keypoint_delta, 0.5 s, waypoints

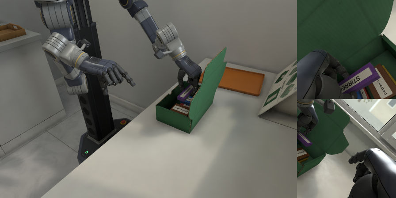R -118 371 605, 41 91 -12, 87 -42 -26, 72, tips 15 -12 123, 15 106 123, 6 44 74, -10 40 66, -22 39 60. L 143 461 712, -1 100 1, -81 -1 58, 16, tips 15 -24 124, 15 -65 125, 6 -45 63, -10 -43 56, -22 -42 51. Base. Camera 565, -2 57 82, 100 4 0

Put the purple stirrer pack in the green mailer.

R500500501505498498497502500t500500500i500500500m500500500r501500501l500500500 L496556495514500490489500508t502483496i503515495m500500500r500500500l501500500 B500500500
